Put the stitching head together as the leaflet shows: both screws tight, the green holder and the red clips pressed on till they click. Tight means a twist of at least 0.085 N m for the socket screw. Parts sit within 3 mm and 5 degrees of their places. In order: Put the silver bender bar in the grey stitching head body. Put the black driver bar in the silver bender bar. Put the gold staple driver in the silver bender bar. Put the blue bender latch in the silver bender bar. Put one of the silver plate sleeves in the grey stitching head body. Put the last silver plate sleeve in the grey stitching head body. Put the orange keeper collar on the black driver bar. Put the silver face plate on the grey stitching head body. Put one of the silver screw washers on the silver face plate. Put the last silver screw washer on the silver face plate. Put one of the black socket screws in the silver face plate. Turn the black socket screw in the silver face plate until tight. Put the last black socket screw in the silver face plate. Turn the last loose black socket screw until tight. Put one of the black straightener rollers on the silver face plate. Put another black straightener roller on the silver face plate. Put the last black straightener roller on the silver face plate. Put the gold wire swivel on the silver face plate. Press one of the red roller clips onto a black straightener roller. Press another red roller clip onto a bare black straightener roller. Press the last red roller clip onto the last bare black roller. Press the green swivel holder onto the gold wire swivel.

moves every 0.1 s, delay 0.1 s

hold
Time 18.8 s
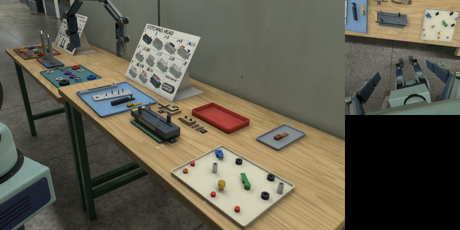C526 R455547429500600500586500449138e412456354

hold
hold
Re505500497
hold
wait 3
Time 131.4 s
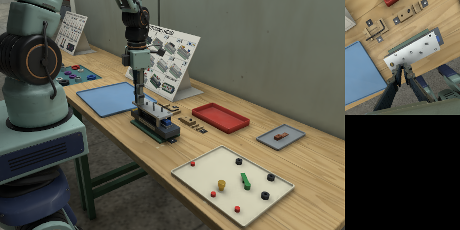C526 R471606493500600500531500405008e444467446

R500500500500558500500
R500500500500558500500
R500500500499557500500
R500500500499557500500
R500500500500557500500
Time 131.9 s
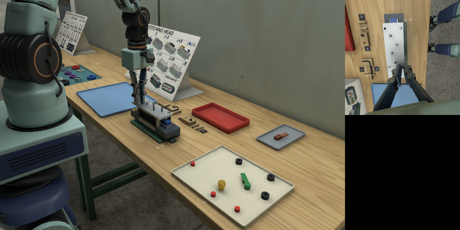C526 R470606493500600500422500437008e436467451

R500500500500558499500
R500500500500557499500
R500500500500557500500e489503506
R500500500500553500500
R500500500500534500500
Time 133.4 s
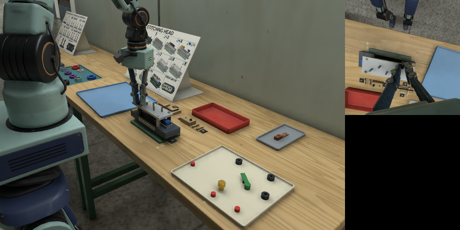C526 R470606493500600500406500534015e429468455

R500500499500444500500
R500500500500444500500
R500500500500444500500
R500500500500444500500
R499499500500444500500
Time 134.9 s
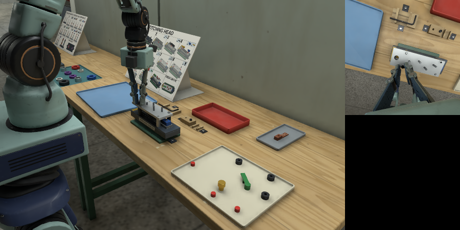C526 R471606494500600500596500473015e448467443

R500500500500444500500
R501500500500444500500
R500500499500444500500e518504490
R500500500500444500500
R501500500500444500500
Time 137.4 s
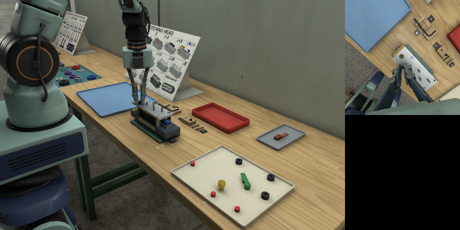C526 R471606494500600500600500505008e452467441

R499500499500558500500
R499500499499558500500
R499500499499558500500
R499500499500557500500
R499500499500558500500
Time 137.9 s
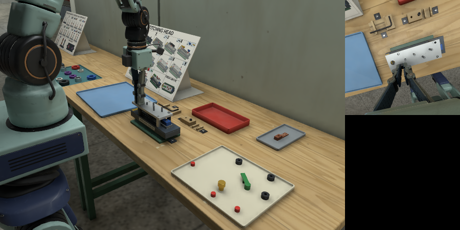C526 R471606493500600500550500413008e445467445

R499500500500558500500
R498500500500558500500
R498500500500557500500
R498500500500558500500
R499500500500558500500
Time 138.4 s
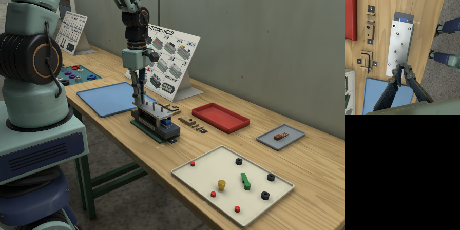C526 R471606493500600500445500417008e438467449

R499500500500558500500
R499500500500558500500
R499500500500558500500
R499500500500558500500
R499501500500557499500
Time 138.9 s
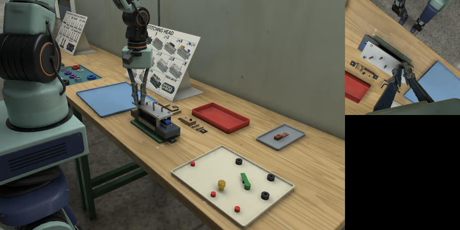C526 R470606493500600500401500513008e432468454

R499500500500544500500
R499500500500520500500
R499500500499505500500
hold
R499500500500499500500
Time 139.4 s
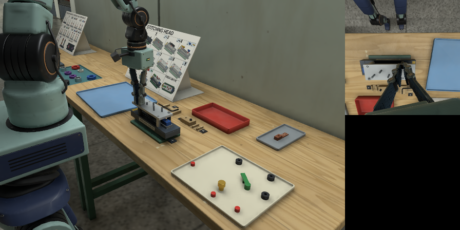C526 R470606493500600500420500561008e427469457

hold
hold
R499500500500499500514
R499500500500499500506
hold
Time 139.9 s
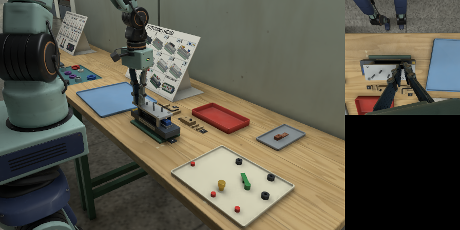C526 R469606493500600500420500560015e427469457

hold
R501500500500487500500
R501500500500463500500
R501500500500448500500
R500500500500443500500
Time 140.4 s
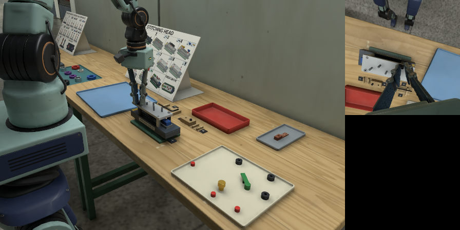C526 R470606493501600500404501527014e429468456

R499499501500442500500
R500499500500443500500
R501500500500443500500
R500501500499443501500
R499500500499442501500
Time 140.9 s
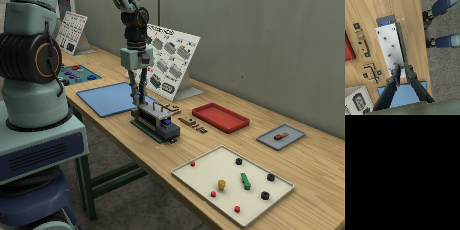C526 R470606493500600500441500420014e437467450

R500500500500442500500
R500500499501442500500
R500500499500443501500
R500500500500444500500
R500500501500443500500
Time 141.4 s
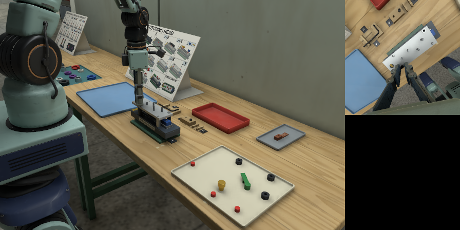C526 R471606493500600500545500411014e444467446

R500500500500443500500
R500500499500442500500
R500500499499443500500
R500500500499443500500
R501500501500443501500
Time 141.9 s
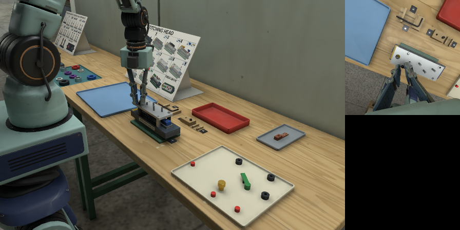C526 R471606494501600500599499488014e449467443

R501500500500442501500
R500500499500442500500
R499500500500443500500
R500500500500443500500
R501500500500442500500
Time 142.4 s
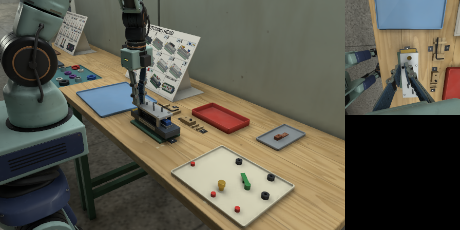C526 R470606494500600500555500583014e456468439

R500501500500443500500
R500501500500443500500
R500500500500456501485
R500500500500479500500
hold
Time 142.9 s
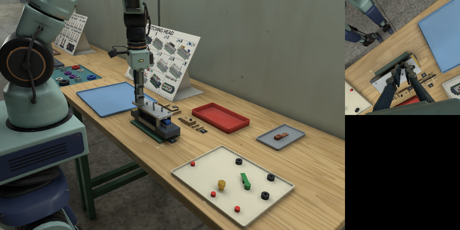C526 R470606494500600500465500594011e465471434

hold
R500500500
hold
R500500500500514501500
R500500500500537501500
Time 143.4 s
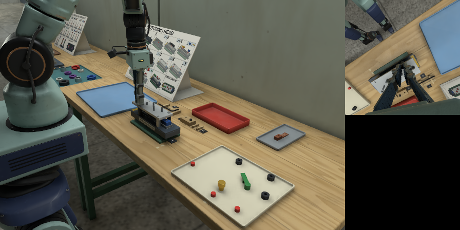C526 R470606494500600500466500594008e465471434

R500500500500552500500
R500500499500557499500
R499500499499558499500
R499500499499558500500
R499500499500558500500
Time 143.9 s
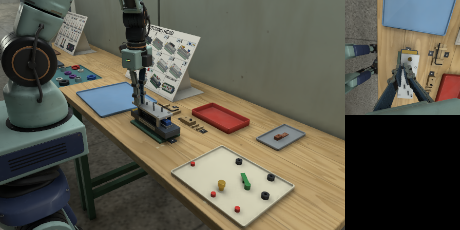C526 R470606494500600500570500571008e456468439

R499500499500557500500
R499500499500557500500
R499499499500557500500
R499499499499557500500
R499499499499557500500
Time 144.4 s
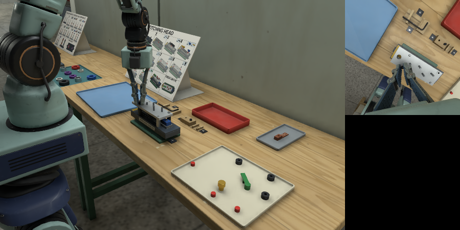C526 R471606494500600500598500480008e449467443

R499499499500557500500
R499500499500557500500
R499500500500558500500
R499499500500558500500
R499499500500558500500
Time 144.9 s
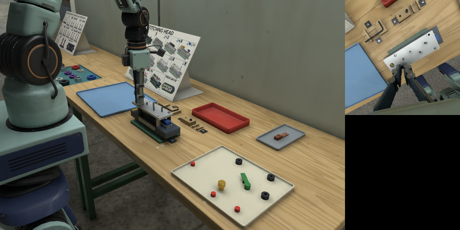C526 R471606493500600500527500404008e443467447

R499499500500558500500
R499499500500557500500
R499499500500558500500
R499499500500558500500
R499499500500557500500
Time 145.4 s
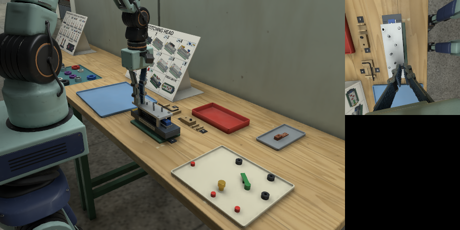C526 R470606493500600500426500433008e436467451

R500499500500557500500
R500499500500557499500
R500499500500557499500
R500500500500557500500
R500499500500544500500
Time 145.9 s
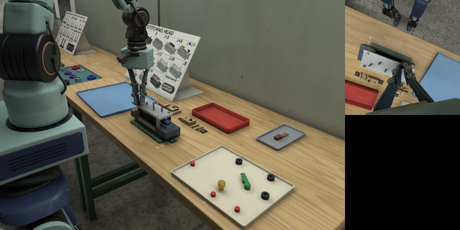C526 R470606493500600500407500536008e429469456

R500499500500521499500
hold
R500499500500500500500
hold
R500499500500500500515
R500499500500500500506
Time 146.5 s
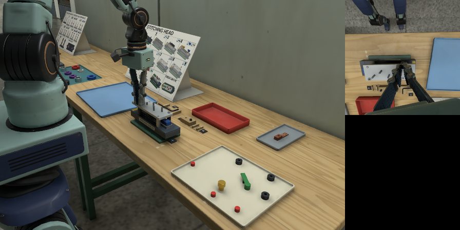C526 R470606493500600500421500561009e426469458

hold
hold
R499501499500487500500
R499501499500463500500
R501500500500448500500
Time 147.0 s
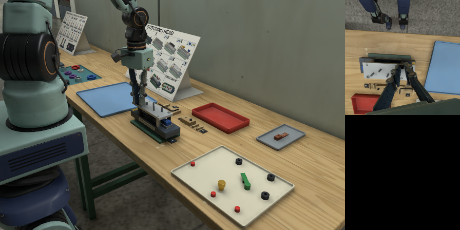C526 R469606493500600500412500548015e426469457

R501500500500443500500
R500500500500443500500
R499500500500443500500
R500500500500443500500
R500500500499443500500
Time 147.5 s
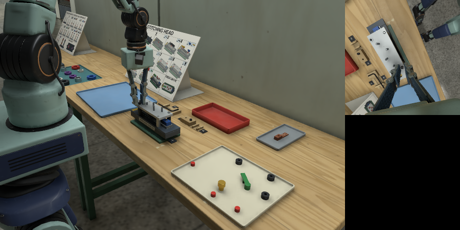C526 R470606493500600500417501445015e433467452

R500499500500443500500
R500499500500442501500
R500500500500443501500
R500500501500443500500
R500500500500443500500
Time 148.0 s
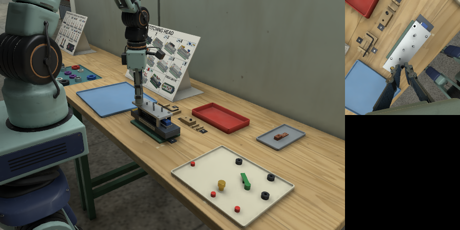C526 R471606493500600500511500401015e440467448

R499500499500443500500
R500500499500443500500
R500500500500443500500
R500500500499443500500
R500500500499443500500
